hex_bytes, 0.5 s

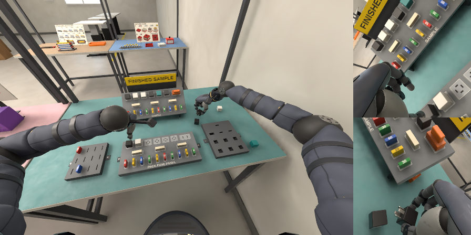R 142 480 534, 0 100 0, -69 0 73, 12, tips 15 28 124, 16 66 125, 7 44 64, -10 41 57, -22 41 52. L -205 428 335, -21 98 -1, 7 0 -100, 25, tips 15 -19 124, 15 -75 125, 6 -43 74, -10 -40 66, -21 -39 60. Base. Head 0 45. Camera 556, 0 71 71, 100 0 0

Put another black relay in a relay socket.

A26826772815801BE2FFF8008008008008008008008008007F48167FA800800800800800800800800800BB7800800800800800800800800800800800800800800800800800800800800
